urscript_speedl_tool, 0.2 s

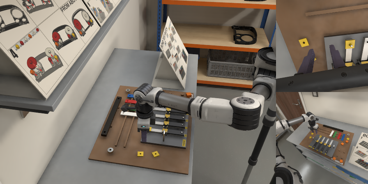R 11 845 810, 0 100 0, 9 0 100, 38. Base. Camera 915, -1 60 80, 100 2 0

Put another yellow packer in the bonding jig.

speedl(in_tool([0.032, -0.182, 0.037, -0.01, 0.00, -0.28]), a=5)
rq_move(167)
set_base([0.000, 0.000, 0.00])
